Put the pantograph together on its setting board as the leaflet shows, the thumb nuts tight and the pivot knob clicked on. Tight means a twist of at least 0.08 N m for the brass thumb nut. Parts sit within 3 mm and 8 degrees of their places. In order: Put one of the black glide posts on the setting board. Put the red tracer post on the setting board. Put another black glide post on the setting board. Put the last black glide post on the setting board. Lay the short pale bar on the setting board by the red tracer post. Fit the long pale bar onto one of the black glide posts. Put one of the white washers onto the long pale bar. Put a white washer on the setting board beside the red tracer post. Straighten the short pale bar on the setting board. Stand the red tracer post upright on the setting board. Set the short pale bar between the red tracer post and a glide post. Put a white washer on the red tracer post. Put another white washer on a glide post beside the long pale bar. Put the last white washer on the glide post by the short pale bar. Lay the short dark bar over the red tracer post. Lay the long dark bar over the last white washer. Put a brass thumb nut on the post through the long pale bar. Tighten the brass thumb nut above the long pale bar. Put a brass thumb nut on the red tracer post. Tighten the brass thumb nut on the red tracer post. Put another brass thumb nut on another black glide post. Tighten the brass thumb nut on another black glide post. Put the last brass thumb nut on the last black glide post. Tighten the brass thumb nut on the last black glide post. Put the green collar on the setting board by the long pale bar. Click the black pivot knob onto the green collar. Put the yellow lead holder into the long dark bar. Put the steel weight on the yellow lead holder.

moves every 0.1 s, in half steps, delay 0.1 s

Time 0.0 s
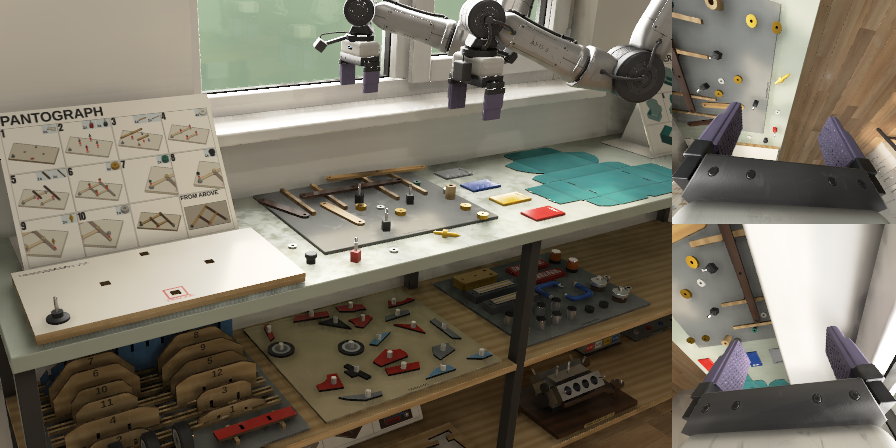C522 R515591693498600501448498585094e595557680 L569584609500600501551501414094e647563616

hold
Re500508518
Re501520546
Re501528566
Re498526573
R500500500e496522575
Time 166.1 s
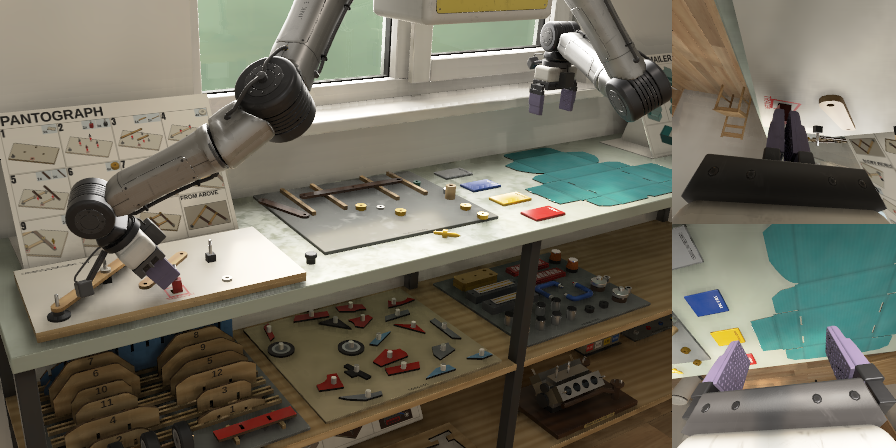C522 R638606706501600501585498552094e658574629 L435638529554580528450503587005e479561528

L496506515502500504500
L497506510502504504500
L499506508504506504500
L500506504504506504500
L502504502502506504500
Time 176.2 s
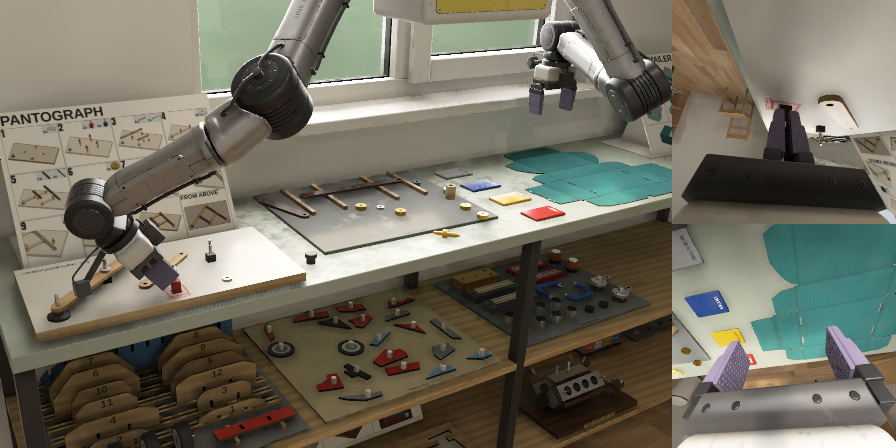C522 R638606706501600502585498552094e658574628 L435638528554580527454501589005e478559527

hold
L500504504
L499506506
L499504508
L499504510
L499506512500500502500
L501506512
L502506514
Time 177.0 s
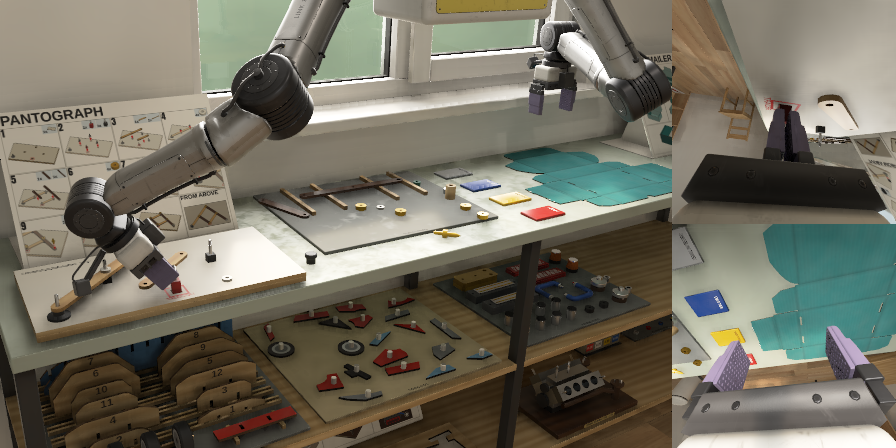C522 R637606706501600501585498552094e658574629 L435638528554580526454502589005e478559527

L504506514
L505506513
L505506513
L505506510
L507506505
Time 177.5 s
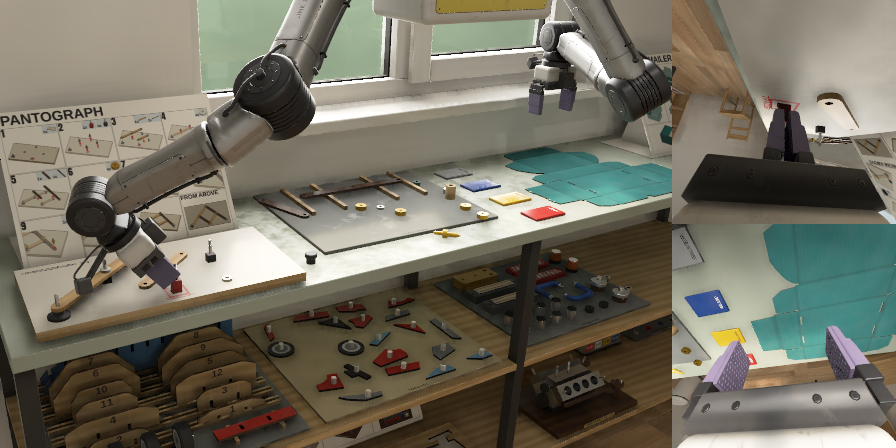C522 R637606706501600502585498552094e658574628 L435638529554580526454502589005e479560527

L506506501
L506506499
L506506499
L506506497
L506506499
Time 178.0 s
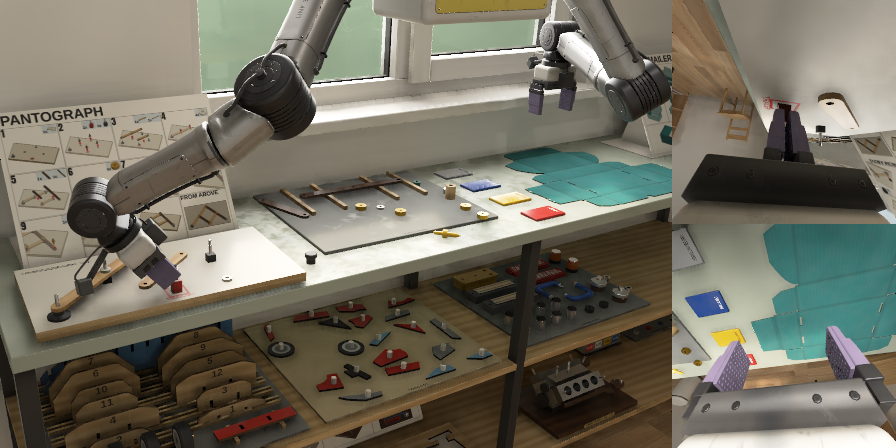C522 R637606706501600502585498552094e658574628 L435638528553580527454501589004e479559527

hold
L502504502
L502506502500500500500
L502506500500500502500
L502506500
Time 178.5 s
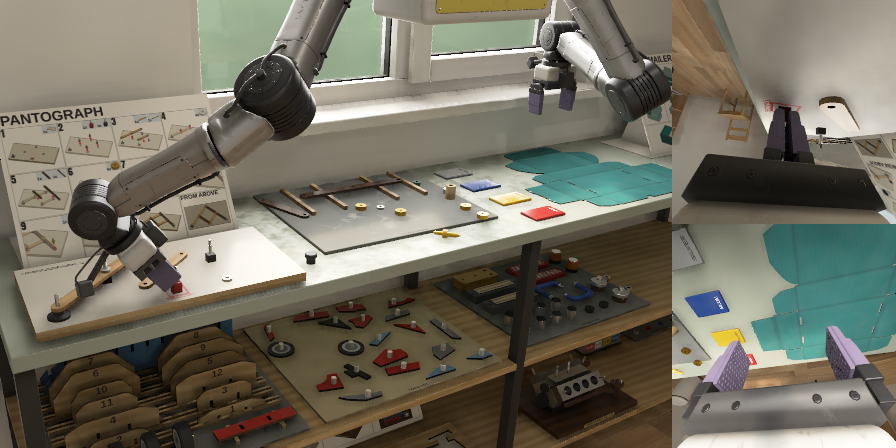C522 R637606706501600502585498552094e658574628 L435639528553581527454501589004e479560527

L502506500500500502500
L500508500498502502500
L500508500
L500510500498500502500
L502510502
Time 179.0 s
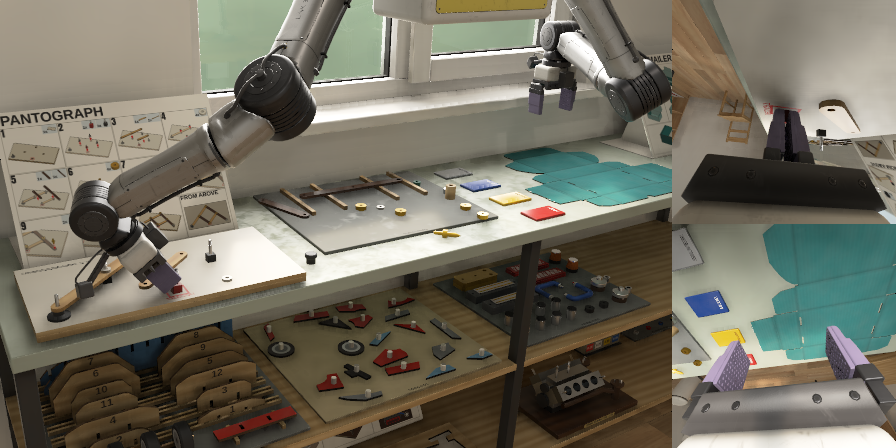C522 R637606706501600502585498552094e658574628 L435640528552581527454500589005e479560527

hold
L504508504500500502500
L504508504502500500500
hold
L502502502
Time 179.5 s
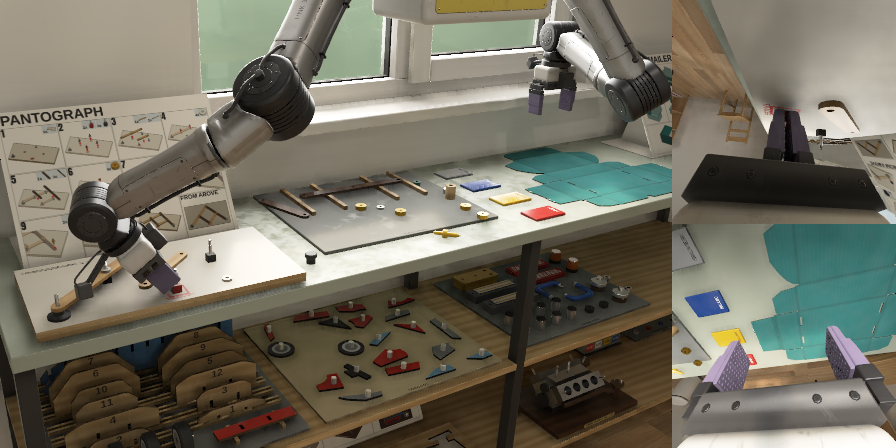C522 R637606706501600502585498552094e658574628 L435640528553580528454500589004e479560527

hold
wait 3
L502502502500500500515
L502502502500500500512
hold
hold
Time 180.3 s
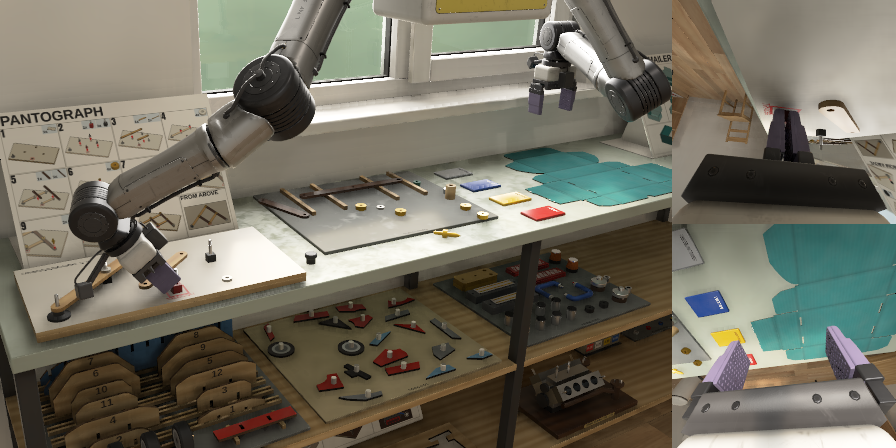C522 R637606706501600502585498552094e658574628 L435640528552581527454500589006e479560527

hold
hold
L498498500
L498486500
L498472498
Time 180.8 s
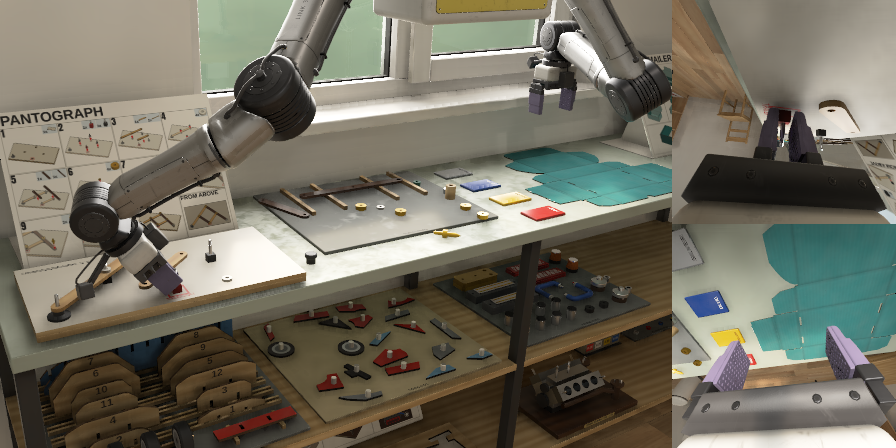C522 R638606707501600502585498552094e658574628 L435639528552581528454500589016e479560527

L500456496
L502448498
L500462502498498502500
L499482508496492504519
L496494519491482509500
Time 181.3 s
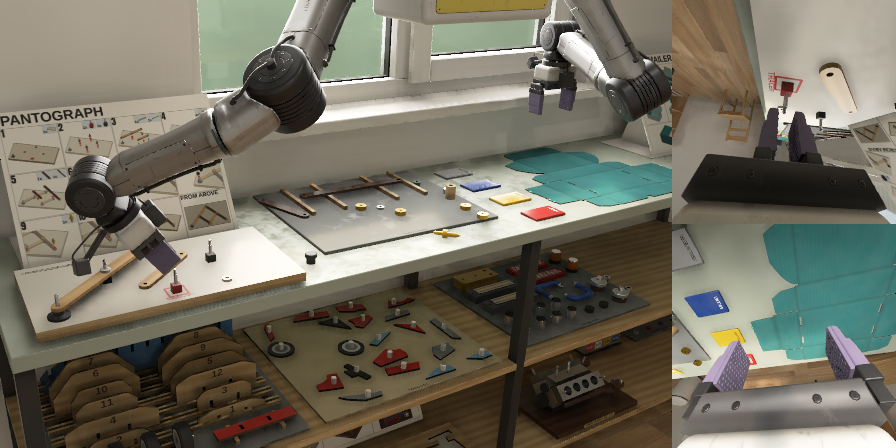C522 R638606706501600502585498552094e658574628 L435629529550582527452500588016e484555521

L493496529484470516500e546514499
L486498540477458525500e561522503
L481500548471446529500e568526511
L478506553465440532500e562532519
L477512551463440530500e553538528
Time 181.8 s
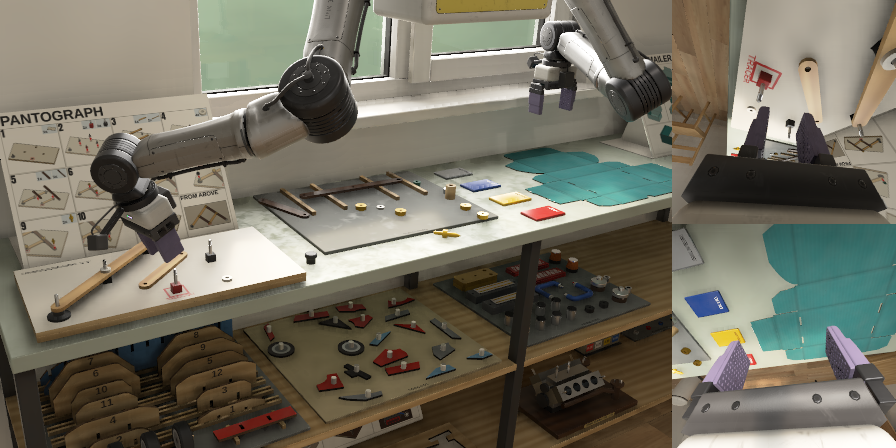C522 R638605707501600502585498552094e658574628 L431629539521596521421504561035e499561523

L483518546465446526500
L486520540470454519500
L491518527477466513500
L494514515487480507500
L497506506492490503500
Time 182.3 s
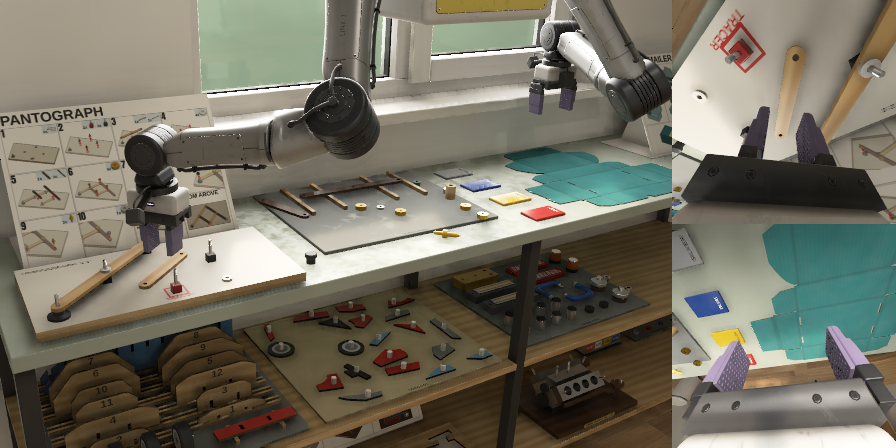C522 R638605707501600502585498552094e658574628 L427634548501600501404500529035e505569531

hold
L500500500500500500500
hold
L502502498
L502506500
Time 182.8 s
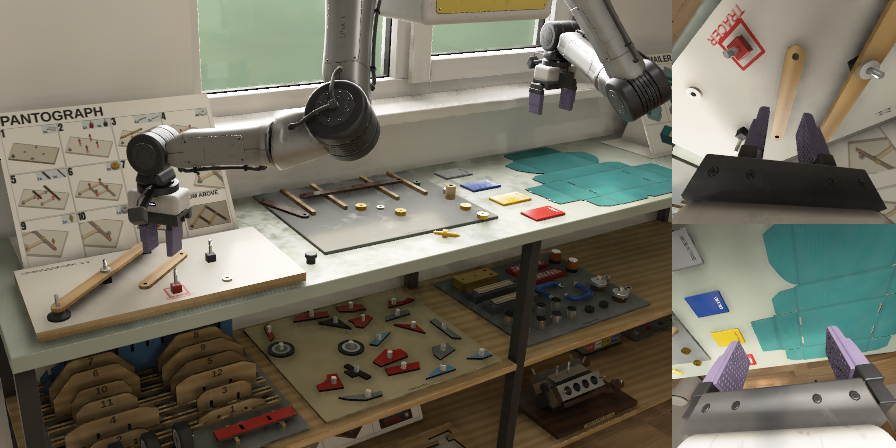C522 R638606707501600502585498552094e658574629 L427634548500600499404500527035e505569531

L500512500
L500522498500502500500
L500530498
L500534500
L498532500
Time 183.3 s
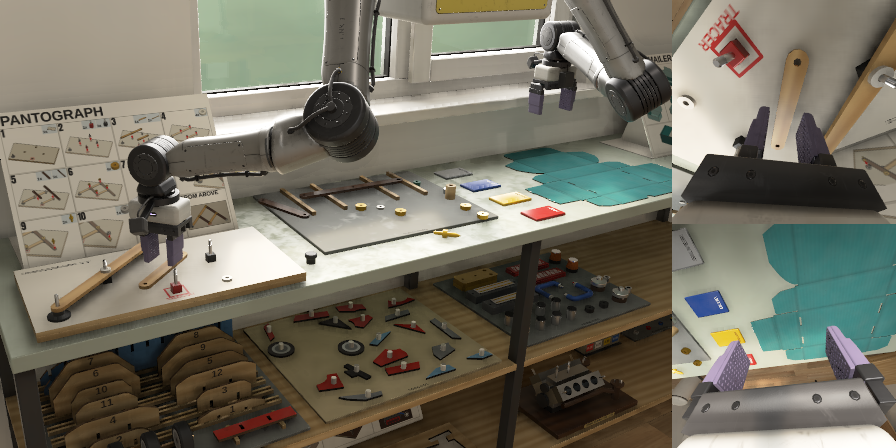C522 R638606707501600502585498552094e658574629 L427640548500600499404501528035e504571533

L498522500
L500512500
L500506500
hold
hold
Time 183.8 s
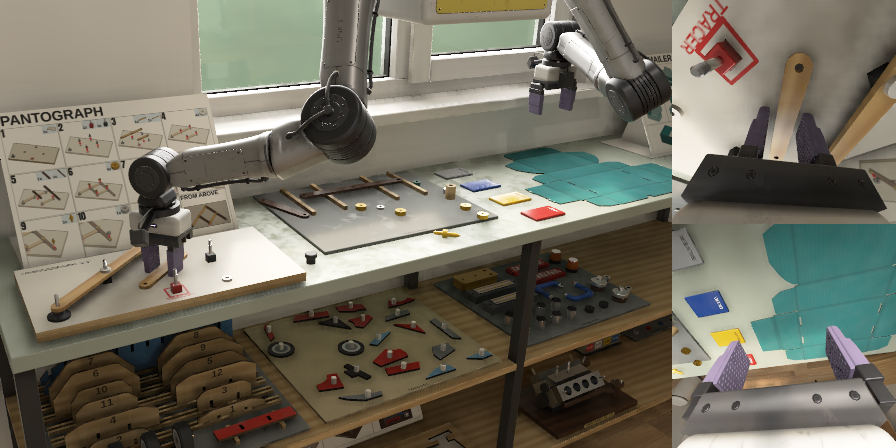C522 R638606707501600502585498552094e658574629 L427644548500600499404501528035e503572534

L500498500502500500465
hold
L500500498500500500500
hold
hold
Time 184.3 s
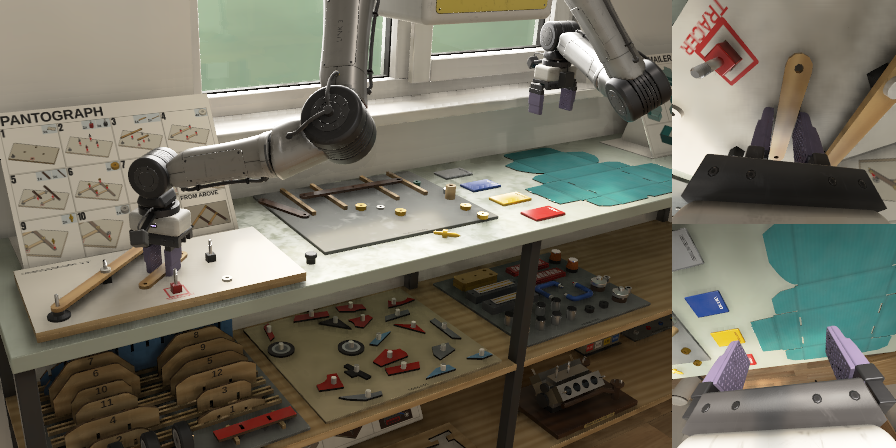C522 R638606707501600502585498552094e658574629 L427644548500600500404500528022e503572534

hold
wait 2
L504492502
L512480501
L524464497
L538454494
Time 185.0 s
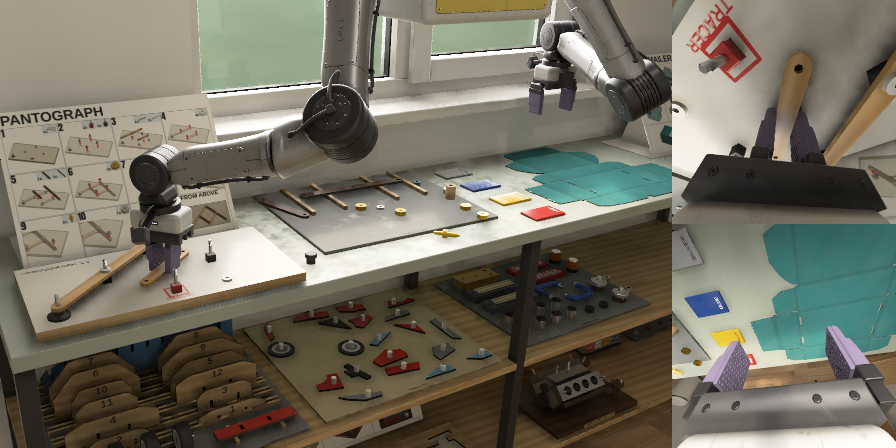C522 R638606707501600502585498552094e658574628 L429641548500600500404500528021e506570532

L547452491
L553460490
L545474491
L531488493
L516496496
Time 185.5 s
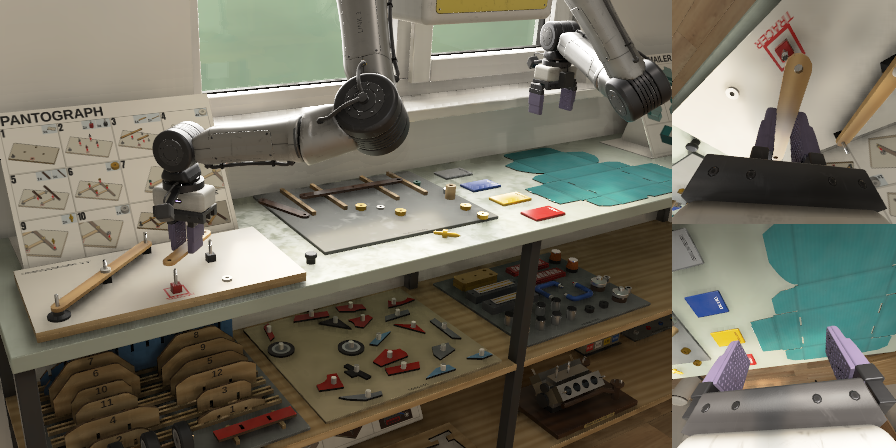C522 R638606707501600502585498552094e658574628 L440631546500600500404500528021e518565528

hold
hold
hold
L500502498
L500506496
L497510494
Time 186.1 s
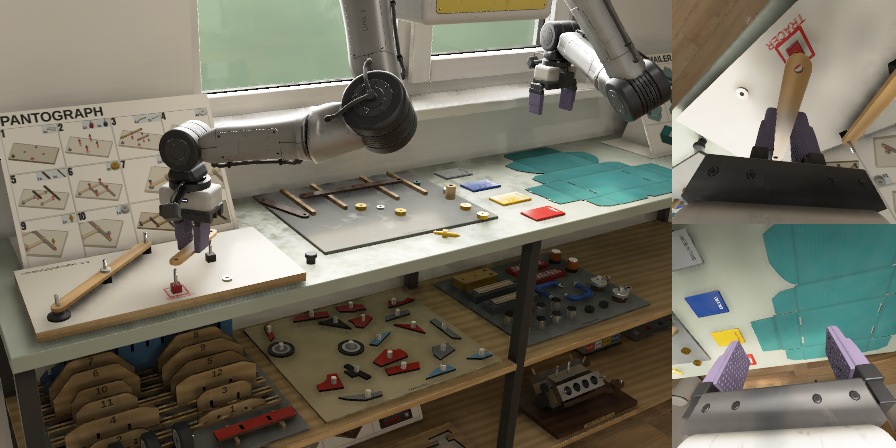C522 R638606707501600502585498552094e658574629 L441631545500600500404500528021e519565528

L498510496
L498508498
L498508498
L500508500
L500508500
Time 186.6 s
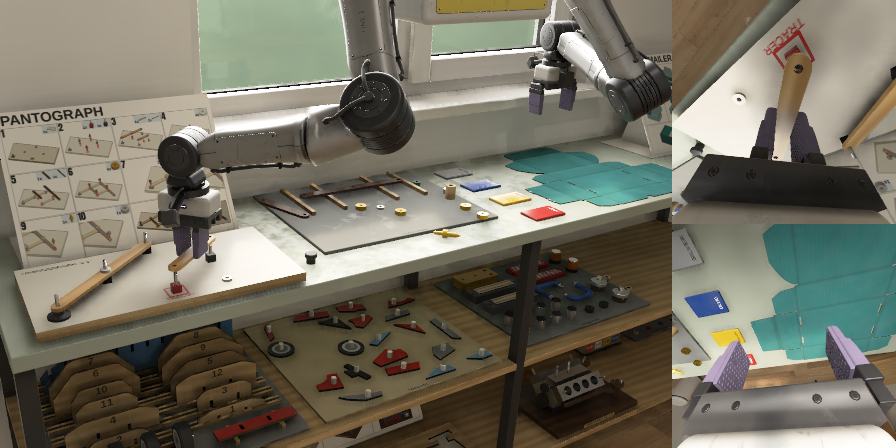C522 R638606707501600502585498552094e658574629 L441634544500600500404500528021e518565528

L500508500
L500508500
L500510500
L500512500
L500512500
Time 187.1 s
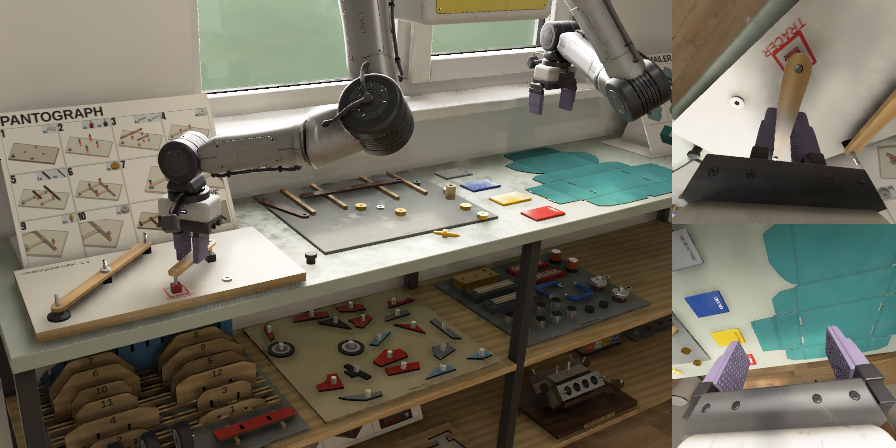C522 R638606707501600502585498552094e658574629 L441636544500600500404500528021e518566529

L500512500
L498512498
L498512498
L498510500
L500510502
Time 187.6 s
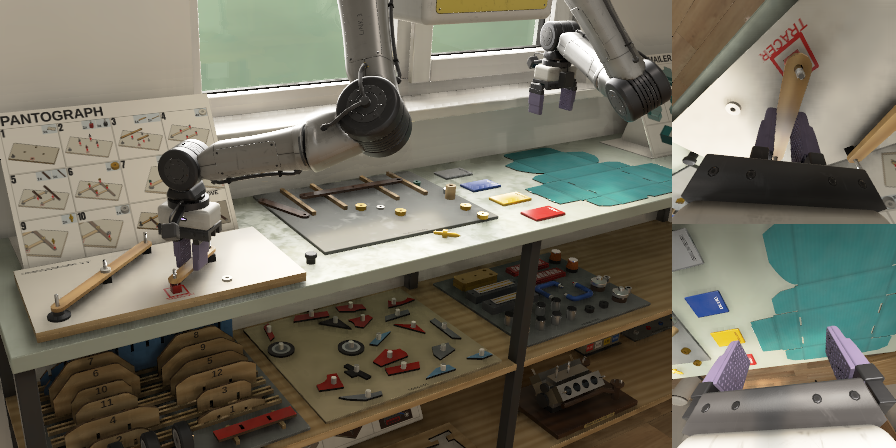C522 R638606707501600502585498552094e658574629 L441639544500600500404500528021e517567530

L500508500
L500504500
L500500500
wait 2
L500500500500500500514
L500500500500500498511
hold
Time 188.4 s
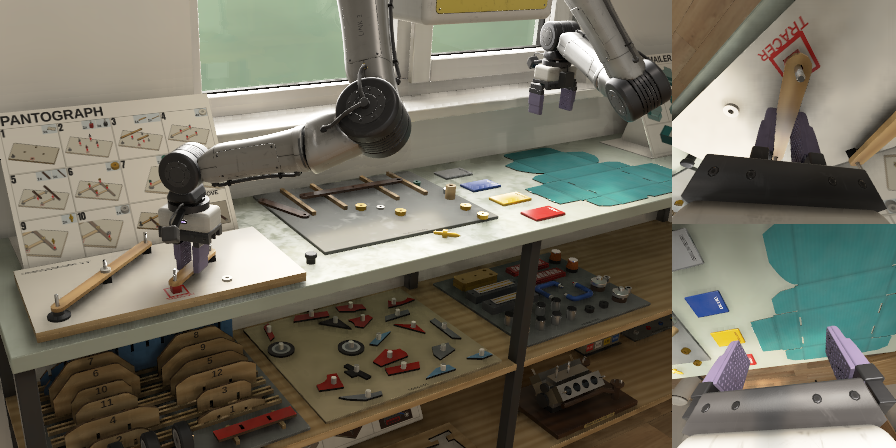C522 R638606707501600502585498552094e658574628 L441640544501600500404501528021e517568530

hold
hold
hold
L500496500
L500488500
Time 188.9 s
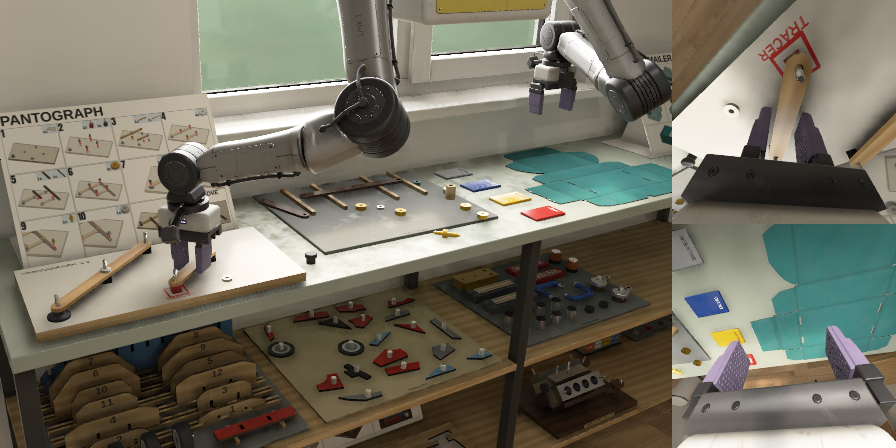C522 R638606707501600502585498552094e658574629 L441640545501600500404501528032e516568530

L502484500500502500500
L506486499
L518488498500508500500
L536486494500516500500
L551486488500520500500
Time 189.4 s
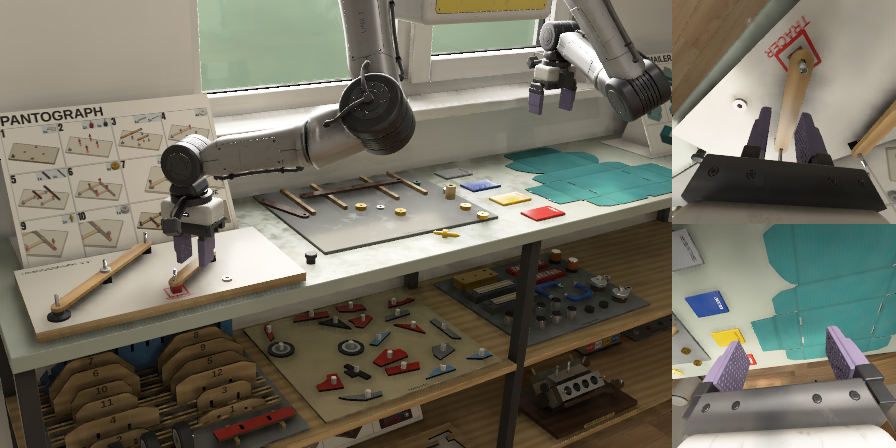C522 R637606707501600502585498552094e658574628 L444636544501600500406501534032e520564528

L557486486500524500500
L549490487500522500500
L535494490500516500500
L519498494500508500500
L510500497500504500500
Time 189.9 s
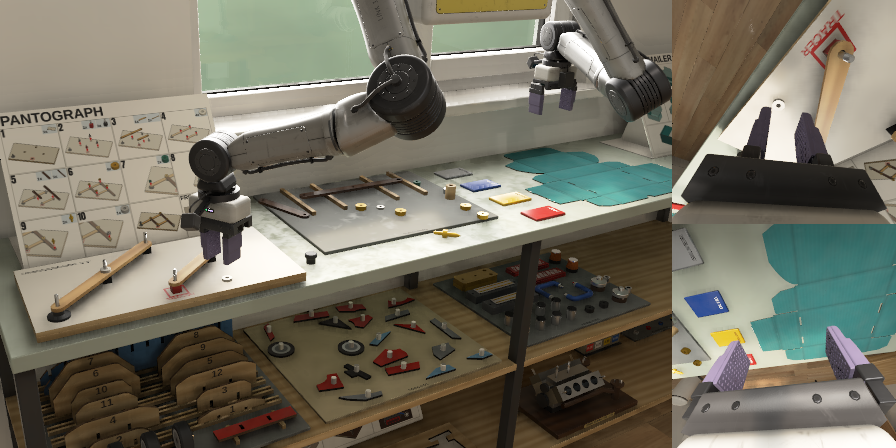C522 R638606707501600502585498552094e658574629 L455634541501600499413501549032e529558524

L502500500
hold
hold
L502506500
L504514500
L504526502
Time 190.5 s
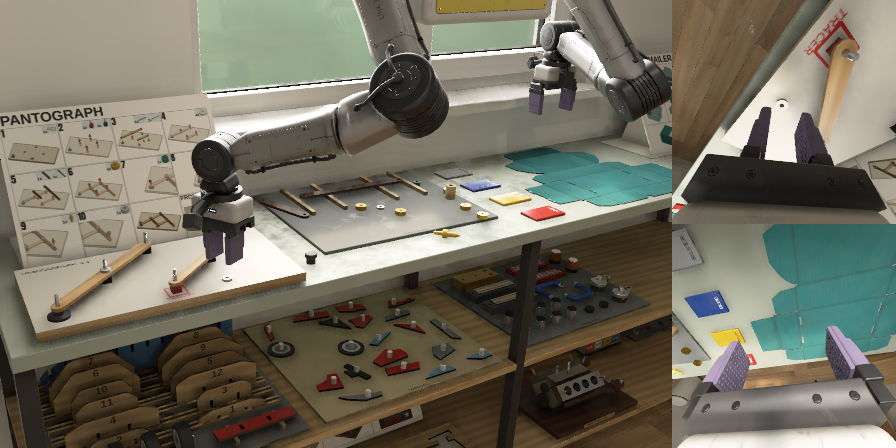C522 R638606707501600502585498552094e658574628 L456635541501600499413501549032e529558524

L502534502
L500536500
L498532500502500502500
L498522500
L502512500500500500500
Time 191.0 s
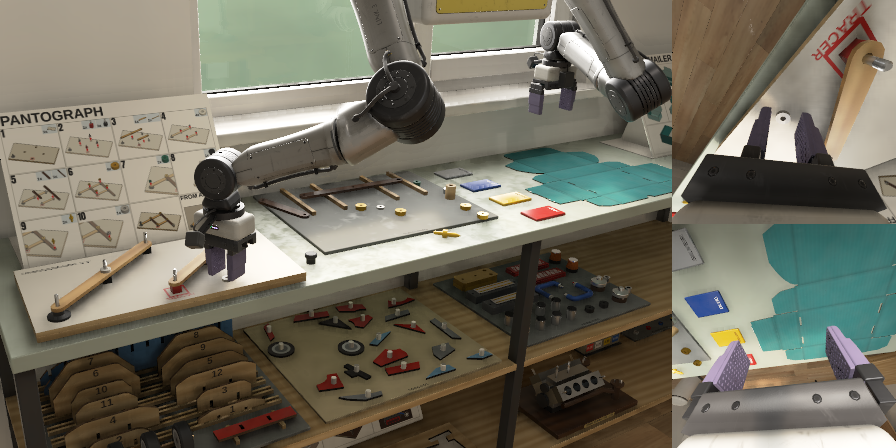C522 R638606707501600502585498552094e658574628 L456643541500600500413500549032e528561527

L502506498
L500502500
hold
L500500500500500500468
hold
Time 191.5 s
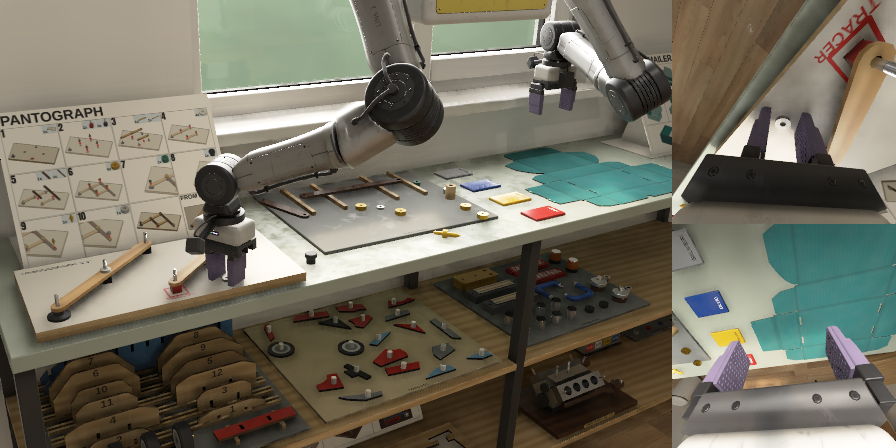C522 R638606707501600502585498552094e658574628 L456644541501600500413501549032e528561527

hold
hold
hold
hold
hold
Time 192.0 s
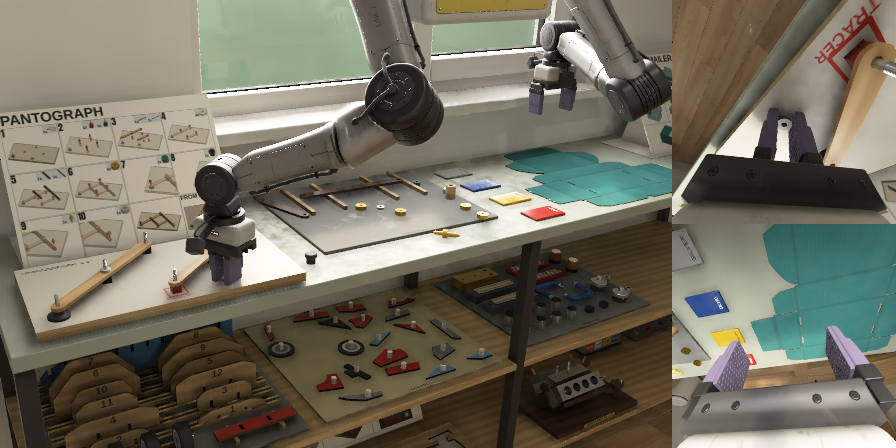C522 R638606707501600502585498552094e658574629 L456644541501600500413501549016e528561527

hold
L496494498500502500500
L492486497500506500500
L483470490500514500500
L472458481500524500500
L450452469500536500500
L435456461500546500500e446474468
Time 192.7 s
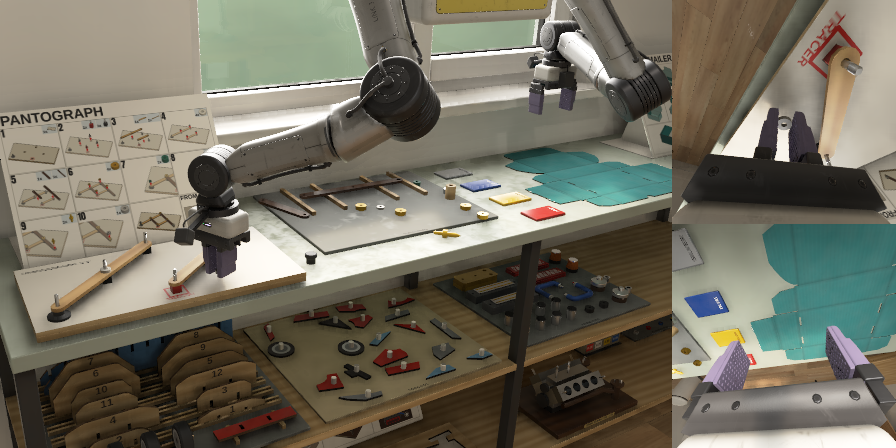C522 R638606707501600502585498552094e658574629 L452637538501600500420501560016e522556520

L433468461500548500500e448490484
L444482468500544500500e452492487
L461492476500532500500e463494492
L474496483500520500500e480500498
L489498491500510500500e492504503
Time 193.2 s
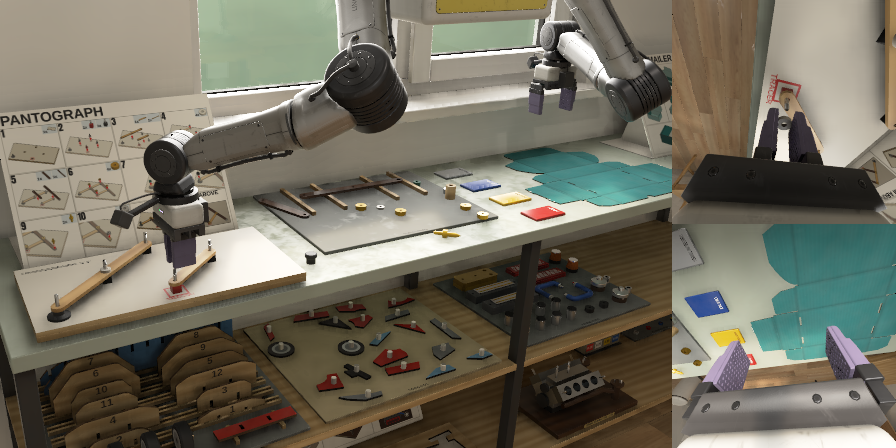C522 R638606706501600502585498552094e658574628 L438631529501600500447501585016e511554517

L498500498e498502500
hold
hold
L498500500
L496504500
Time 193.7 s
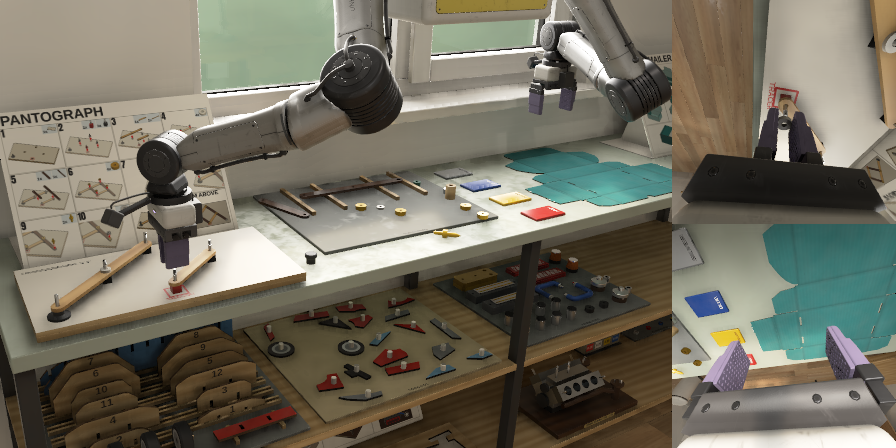C522 R638606707501600502585498552094e658574628 L437631529501600500449501586016e511554517

L494510501
L496512500
L500510500
L504510502
L504510504
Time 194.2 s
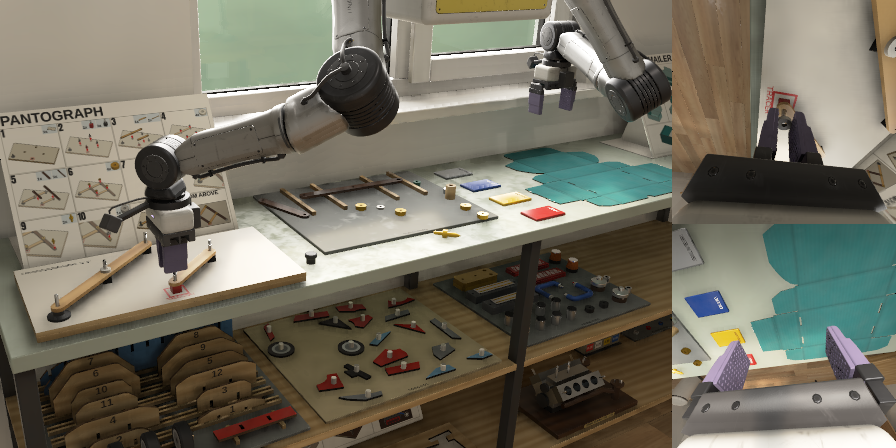C522 R638606707501600502585498552094e658574629 L436633529501600500449501586016e510555518

L502508502
L498508500
L498508498
L500510498
L500510500
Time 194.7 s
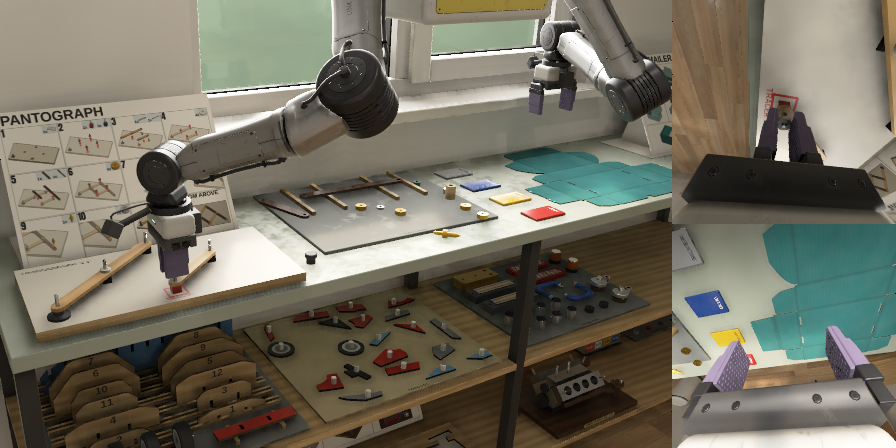C522 R638606707501600502585498552094e658574629 L437636529501600500449501586016e510556519

L500510500
L500514500
L500518500
L500522502
L498512502
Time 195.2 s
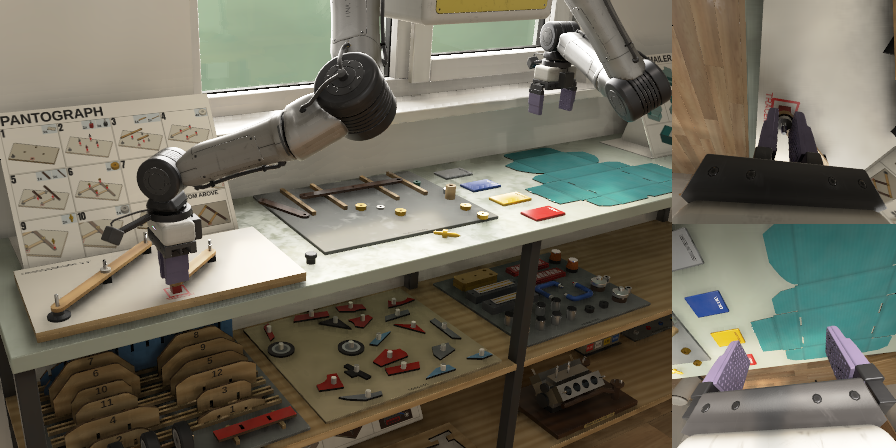C522 R638606707501600502585498552094e658574628 L436639529501600500449501586016e509558520

hold
hold
L500502500
hold
hold
L500500500
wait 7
L500500500500500500515
L500500500500500500512
hold
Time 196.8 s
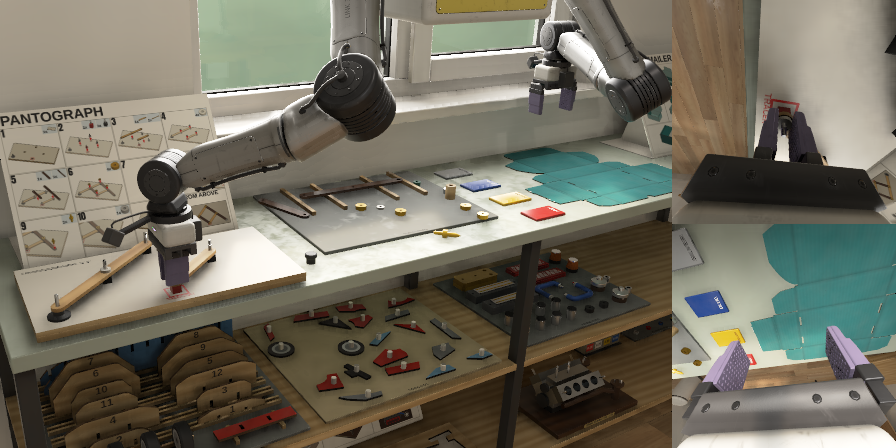C522 R638606707501600502585498552094e658574629 L436639529501600500449501586016e509557520

hold
hold
hold
L500498500
L502490500
L502482500
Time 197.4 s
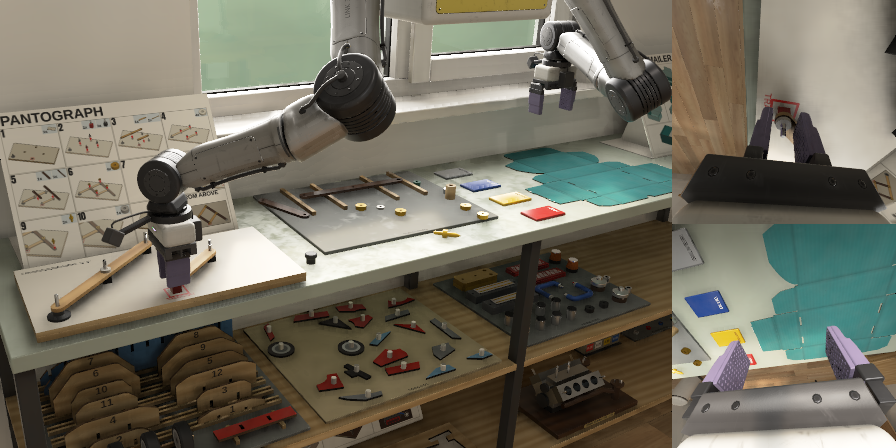C522 R638606707501600502585498552094e658574629 L436639529501600500449501586028e509557520

L502472500
L500466500
L498470500
L492478499
L476482499500500502500
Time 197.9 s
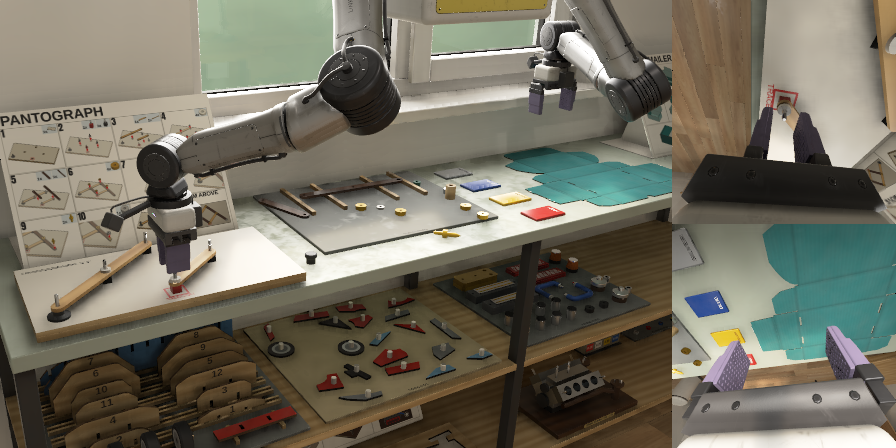C522 R638606707501600502585498552094e658574629 L436631529501600500449501586028e510554517

L460482498
L460484498
L468490499
L484496500
hold
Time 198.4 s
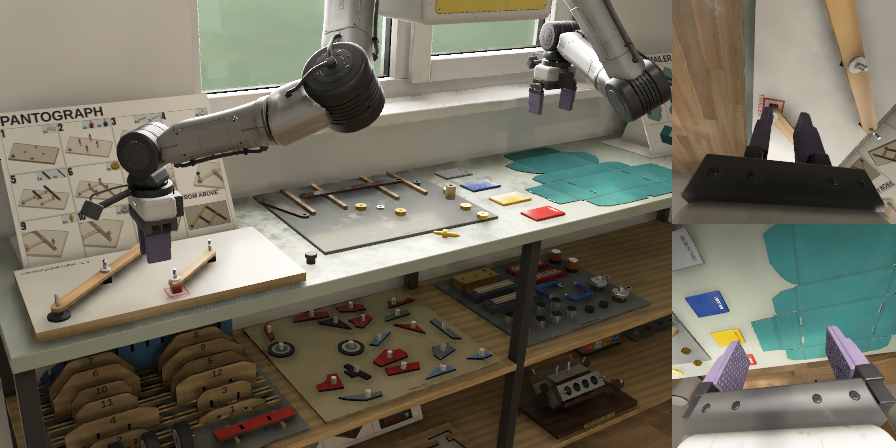C522 R638606706501600502585498552094e658574628 L428628529500600500449500586028e504553517

hold
hold
Le495488492
Le479462476
Le466440463
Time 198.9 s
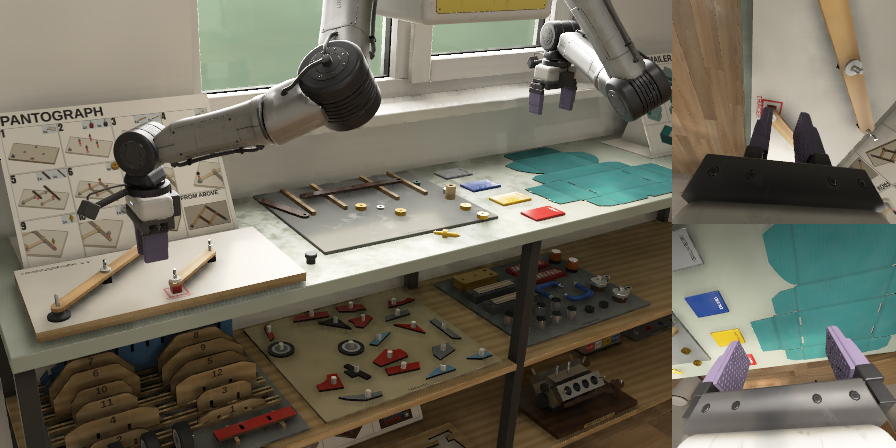C522 R638605707501600502585498552094e658574628 L428628529500600500449500586028e502550515

Le458434464
Le454432469
Le457440477
hold
hold
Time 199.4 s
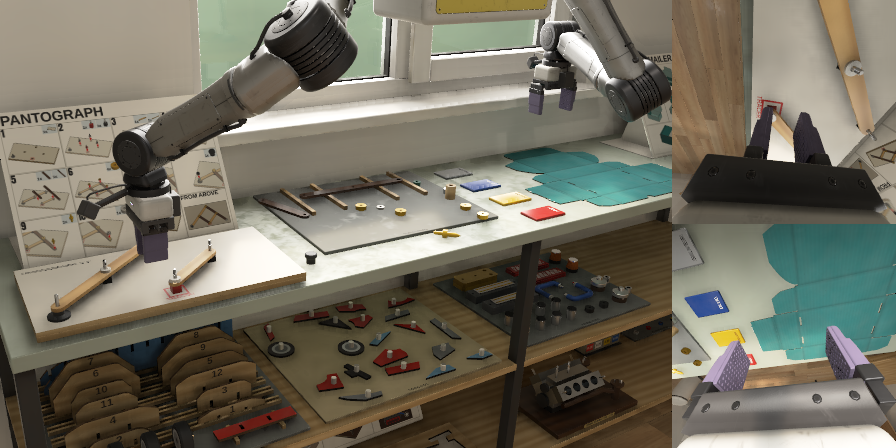C522 R637606706501600502585498552094e658575629 L428628529500600499449500586028e492535508

hold
hold
L498500504502500500500
L500502514508504503500e500498500
L501504530515506506500e504500500
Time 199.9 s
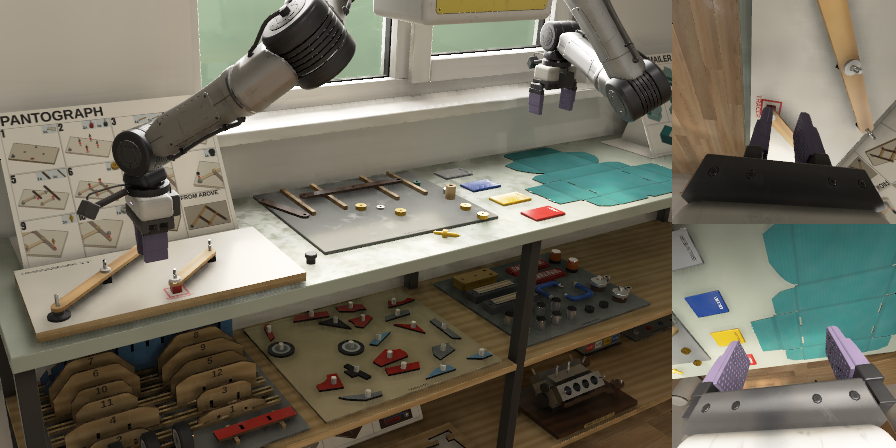C522 R638606707501600502585498552094e658574629 L428628530499600502450498587028e492535508

L503504544521510510500e510506501
L500502558528512513500e516510502
L498498573534514518500e518512502
L497492583539514524500e523514504
L494486589541512530500e527516505
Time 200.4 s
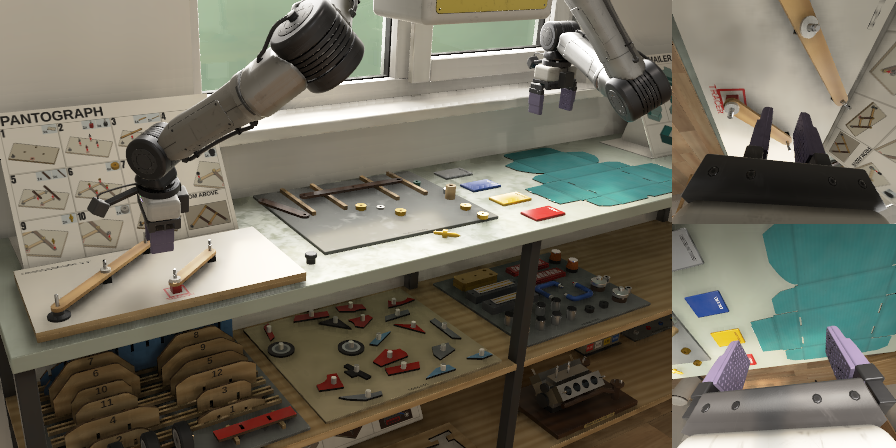C522 R638606706501600502585498552094e658575629 L428628546487595528462469587028e496538508

L490476594542510536500e529518507
L486466594541504542500e533520506
L481456589539498546500e537520508
L478448577538492550500e539522510
L476444561532482551500e542524514
